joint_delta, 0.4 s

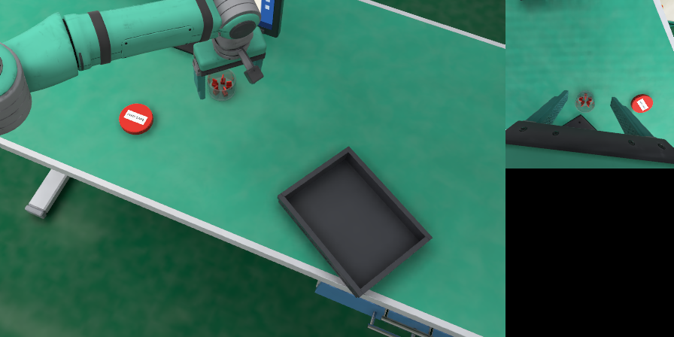R joints 24 91 101 63 94 80 93, 544 -593 906, 16 0 -99, 2 100 0, 104. Camera -38 -386 1806, 38 -18 -91, -38 -92 3

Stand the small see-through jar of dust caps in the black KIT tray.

R537476511374515469584500
